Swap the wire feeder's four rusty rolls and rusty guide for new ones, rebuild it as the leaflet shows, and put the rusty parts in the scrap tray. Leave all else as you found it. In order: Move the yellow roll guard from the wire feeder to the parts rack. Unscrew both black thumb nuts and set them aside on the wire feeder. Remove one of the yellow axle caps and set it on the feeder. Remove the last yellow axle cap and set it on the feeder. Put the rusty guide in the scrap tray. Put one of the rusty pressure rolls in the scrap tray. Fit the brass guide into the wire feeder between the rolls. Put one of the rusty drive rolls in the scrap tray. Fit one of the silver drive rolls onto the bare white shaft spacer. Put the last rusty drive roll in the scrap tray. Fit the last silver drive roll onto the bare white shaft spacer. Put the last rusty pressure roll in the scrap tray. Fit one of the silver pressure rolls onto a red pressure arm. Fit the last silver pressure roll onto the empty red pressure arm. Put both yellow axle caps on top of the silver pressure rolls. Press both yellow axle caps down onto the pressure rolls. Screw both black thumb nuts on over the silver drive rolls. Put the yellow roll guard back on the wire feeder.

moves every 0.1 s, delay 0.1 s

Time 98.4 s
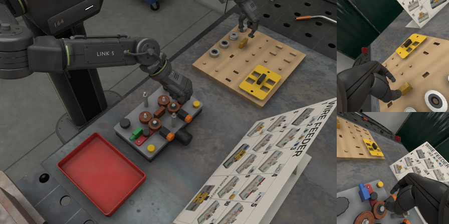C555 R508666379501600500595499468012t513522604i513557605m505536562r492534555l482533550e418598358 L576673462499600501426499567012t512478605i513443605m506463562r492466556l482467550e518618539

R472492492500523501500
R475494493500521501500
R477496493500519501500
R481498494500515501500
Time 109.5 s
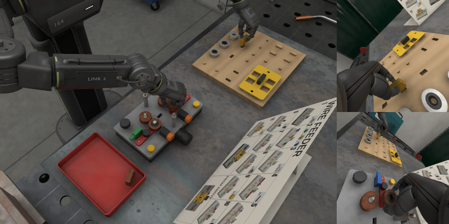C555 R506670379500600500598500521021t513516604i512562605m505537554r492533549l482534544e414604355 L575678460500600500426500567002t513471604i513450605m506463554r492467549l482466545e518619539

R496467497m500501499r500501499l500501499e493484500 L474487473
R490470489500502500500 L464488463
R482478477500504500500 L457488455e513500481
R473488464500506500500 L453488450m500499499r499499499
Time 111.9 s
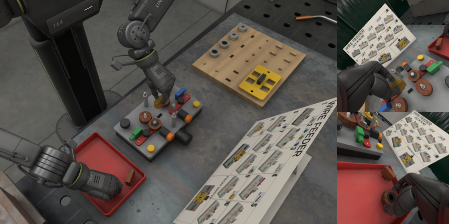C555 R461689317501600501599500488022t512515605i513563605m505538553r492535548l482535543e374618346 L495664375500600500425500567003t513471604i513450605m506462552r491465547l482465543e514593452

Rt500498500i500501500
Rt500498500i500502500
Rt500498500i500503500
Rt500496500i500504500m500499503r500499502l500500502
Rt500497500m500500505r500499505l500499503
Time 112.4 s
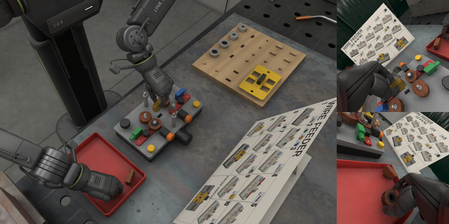C555 R461690317501600500599499488026t512513605i512566605m505538553r492535548l482535543e374619346 L494665374500600500425500567003t513471604i513450605m506462552r491465547l482465543e514594451

Rm500500505l501498503
Rm500500505l500499504
Rm500499504r500500502
Rm500499503l500500503
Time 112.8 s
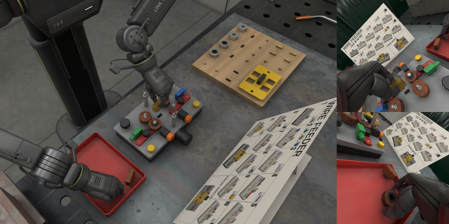C555 R461690317501600500599500488030t512510605i512568605m505537560r492534552l482533547e374619346 L494665374500600500425500567003t513471604i513450605m506462552r491465547l482465543e514594451

Rr500500502
Rm500500501
Rr500500502
hold
R501499503 L500499503
R501498503 L501499503
hold
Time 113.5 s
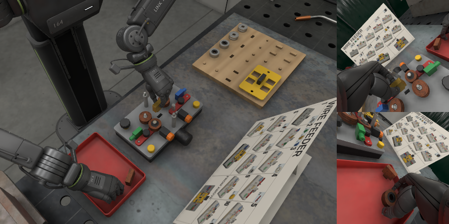C555 R461690317501600500599500488030t512510605i512568605m505537562r492534556l482533550e374618345 L494666374500600500425500567003t513471604i513450605m506462552r491465547l482465543e514594452

hold
R500499502
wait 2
L500503502
L500509502500501500500
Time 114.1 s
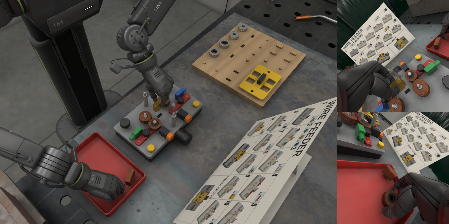C555 R461690317501600500599500488030t512510605i512568605m505537562r492534556l482533550e374618346 L495666374500600500425500567003t513471604i513450605m506462552r491465547l482465543e514594452

L501515502
L501518501
L501517501500501500500
L500513502
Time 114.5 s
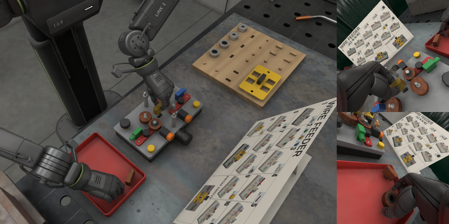C555 R461690317501600500599500488030t512510605i512568605m505537562r492534556l482533550e374618345 L495671374500600500426500567003t513471604i513450605m506462552r491465547l482465543e514597451

L500510502
L500507502
L500504502
hold
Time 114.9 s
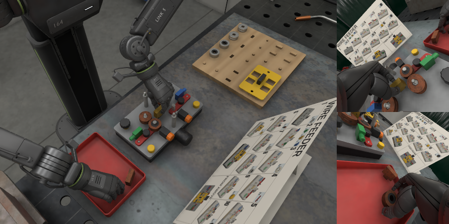C555 R461690317501600500599500488030t512510605i512568605m505537562r492534556l482533550e374618346 L495674375500600500427500568003t513471604i513450605m506462552r491465547l482465543e515599450

L500500501
hold
hold
hold
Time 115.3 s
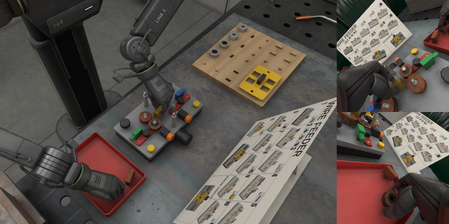C555 R461690317501600500599500488030t512510605i512568605m505537562r492534556l482533550e374618346 L495675374500600500427500568003t513471604i513450605m506462552r491465547l482465543e515599450

L500501502e498498498
L500504502t501491497i501510497r500499500
L500505502t500497499i500503499
L500505502t500501500i500499500r500501500
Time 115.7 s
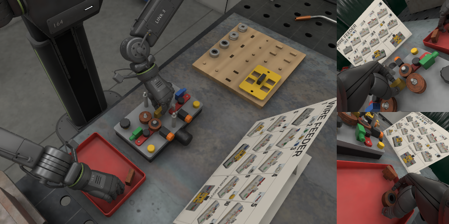C555 R461690317501600500599500488030t512510605i512568605m505537562r492534556l482533550e374618346 L495676375500600500427500568003t513472604i513449605m506462552r491464547l482465543e514599450

Lt500501500i500499500r500501500
Lt500502500i500498500
Lt500502500i500498500
Lt500503500i500497500
Lm500500502r500500501l500500501
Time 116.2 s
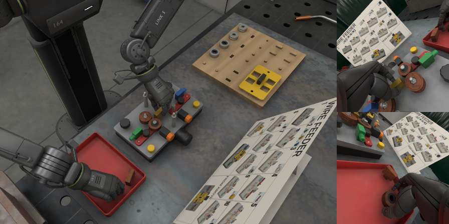C555 R461690317501600500599500488030t512510605i512568605m505537562r492534556l482533550e374618346 L495677375500600500427500568007t513474604i513447606m506462552r492465547l482465543e514600450

Lm500501506r500501503l501502502
R500496502 L500497501m500502506r500501506l500501504
R500492502 L499492501m500501503l500501503
R500483502 L500484502t500501500m500500502
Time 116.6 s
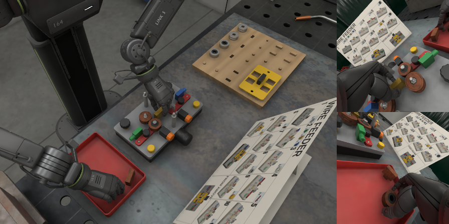C555 R461689317501600500599500488030t512510605i512568605m505537562r492534556l482533550e374618345 L495676375500600500427500568009t513476604i513445606m506464558r492467551l482467546e514599450

R500473501 L501475503r500500502l500500501
R502467506 L506472509500501500500t500506500i500495500m499500502r500500502l500500501
R506465514 L513475520500503500500t500511500i500489500l500500501
R514468527499501500500i500501500e504479501 L523483533500504500500t500513500i500487500m500500502l500500501e518487537
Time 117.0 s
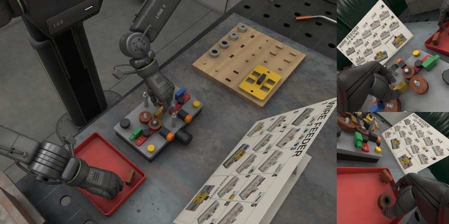C555 R461682318501600500599499488030t512510605i512568605m505537562r492534556l482533550e372614346 L496669376500600500427500568014t513480604i513442606m505463559r492467554l482467548e516595454

R521472541e511476501 L533492546500506500500t500509500m500500502r500500501l500500501e524491551
R528476553500502501500 L539498554500507500500m500500502l501500501e525495561
R530480559 L542501559500507500500l501500501e524501568
R531482562500502500500 L542502560500507500500e521505573
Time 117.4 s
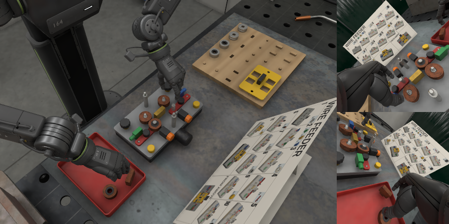C555 R469673330500600500599500486030t512510605i512569605m505537562r492534556l482533550e376606346 L507666389500600500432501573030t512490604i513431606m505464562r492467555l482467549e524593472

R531482562 L542502560500507500500l500500501e517514577
R531483563500502500500 L542503560501508500500e512521580
R531482563 L542503560501508500500e506529583
R531483563500502500500 L542504560501508500500e498529580
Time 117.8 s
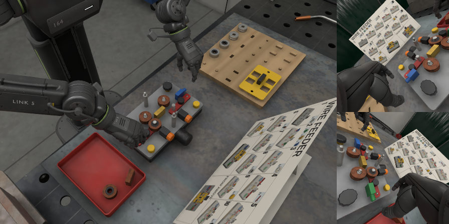C555 R479667350500600499599500484030t512510605i512569605m505537562r492534556l482533550e386600347 L521667408500600499438501578031t513491604i513431606m505464562r492467555l482467550e529598499

R531483562 L542504559500507500500e491532578
R530484560500502500500 L542504559500507500500e484530574
R529485558 L542503559500507500500
R526489553 L542502559501507500500
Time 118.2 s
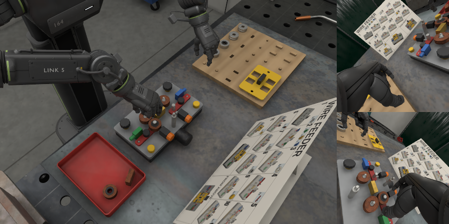C555 R490662370499600499598500482030t512510605i512569605m505537562r492534556l482533550e400595352 L535669427500600499445500583031t513491604i513431606m505464562r492467555l482467550e526608524

R522495546501501499500 L542502559501508499500
R517504535 L542502559501508499500
R510514522 L542503559500508499500
R505518512500500500500 L541503558500508500500
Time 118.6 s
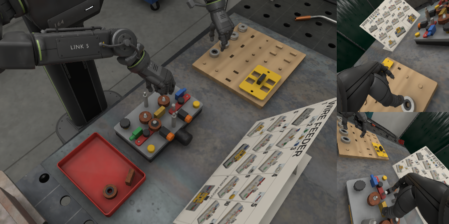C555 R498661384500600499598500481030t512510605i512569605m505537562r492534556l482533550e411595356 L550670447500600500452500588031t513491604i513431606m505463562r492467555l482467550e517616540

R501517505 L541503558500508500500
R499512502 L541502558501508499500
L541502559501507499500
L540502557501507499500
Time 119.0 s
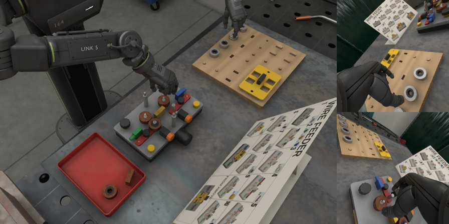C555 R499666386499600499598501481030t512510605i512569605m505537562r492534556l482533550e413598356 L564671465500600499460500592031t513491604i513431606m505463562r492467555l482467550e511620547

L537503552500507499500
L531504544500506499500
L525506535500505499500
L517508525
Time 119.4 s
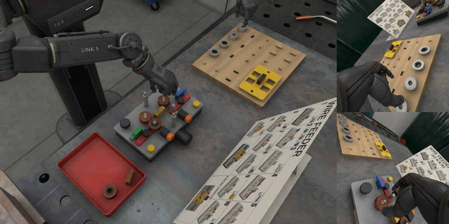C555 R499667386499600499598500481030t512510605i512569605m505537562r492534556l482533550e413598356 L576672482500600499467501594031t513491604i513431606m505463562r492467555l482467550e511620548

L509510515
L503508507
L500505502
L499502501501500500500
